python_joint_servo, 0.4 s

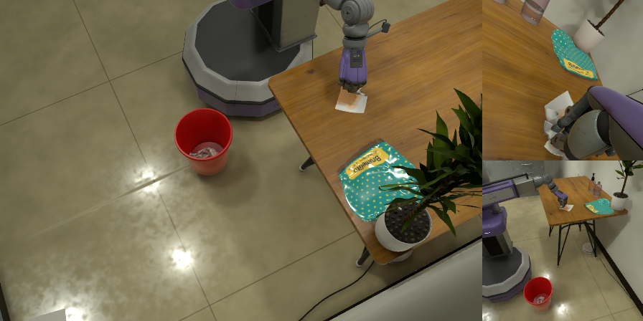R joints -99 96 100 -21 -66 36, -8 677 766, 0 -1 -100, 41 91 -1, 0, tips 16 40 123, 24 49 120, 6 49 124, -8 29 64, -17 31 56. Torso joints 405. Camera 586 1191 1907, -16 -36 -92, -90 44 -2
arm.servo_j([-1.726, 1.682, 0.100, -0.364, -1.151, 0.636])
arm.gripper.move(0.000)
arm.move_thumb(0.016, 0.040, 0.123)
arm.move_index(0.024, 0.049, 0.120)
arm.move_middle(0.006, 0.049, 0.124)
arm.move_ring(-0.008, 0.029, 0.064)
arm.move_little(-0.017, 0.031, 0.056)
torso.move(0.405)

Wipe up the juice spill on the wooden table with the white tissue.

arm.servo_j([-1.648, 1.674, 0.116, -0.325, -1.118, 0.559])
arm.move_thumb(0.021, 0.075, 0.102)
arm.move_index(0.019, 0.035, 0.113)
arm.move_middle(0.004, 0.030, 0.112)
arm.move_ring(-0.008, 0.029, 0.063)
arm.move_little(-0.016, 0.031, 0.058)
